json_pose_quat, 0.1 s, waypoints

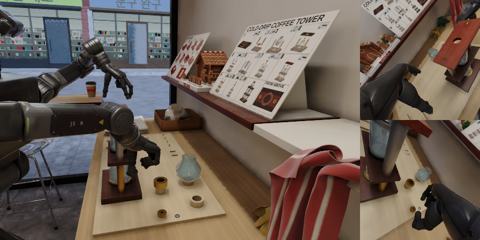R 527 -118 931, -1 0 -100, 56 83 0, 19, tips 17 23 107, 17 70 108, 6 44 74, -10 41 65, -22 39 59. L 361 255 1097, 0 0 -100, -99 17 0, 95, tips 15 8 124, 23 -101 126, 6 -102 125, -10 -40 66, -22 -39 59. Base. Camera 642 -770 1281, 0 96 -27, 100 1 2
{"right": {"position": [0.527, -0.118, 0.931], "rotation": [0.003, -0.293, -0.956, 0.002], "gripper": 0.019, "thumb": [0.017, 0.023, 0.107], "index": [0.017, 0.070, 0.108], "middle": [0.006, 0.044, 0.074], "ring": [-0.010, 0.041, 0.065], "little": [-0.022, 0.039, 0.059]}, "left": {"position": [0.361, 0.255, 1.097], "rotation": [0.001, 0.645, -0.764, 0.002], "gripper": 0.095, "thumb": [0.015, 0.008, 0.124], "index": [0.023, -0.101, 0.126], "middle": [0.006, -0.102, 0.125], "ring": [-0.010, -0.040, 0.066], "little": [-0.022, -0.039, 0.059]}, "base": [0.000, 0.000, 0.000]}

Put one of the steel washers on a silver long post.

{"right": {"position": [0.575, -0.116, 0.887], "rotation": [-0.001, -0.246, -0.969, 0.001], "gripper": 0.018, "thumb": [0.017, 0.020, 0.107], "index": [0.017, 0.068, 0.108], "middle": [0.007, 0.044, 0.074], "little": [-0.021, 0.039, 0.059]}, "left": {"position": [0.362, 0.254, 1.092], "rotation": [-0.001, 0.644, -0.765, 0.001], "gripper": 0.096, "thumb": [0.015, 0.009, 0.124], "index": [0.024, -0.103, 0.125], "ring": [-0.010, -0.041, 0.066]}, "base": [0.000, 0.001, 0.001]}
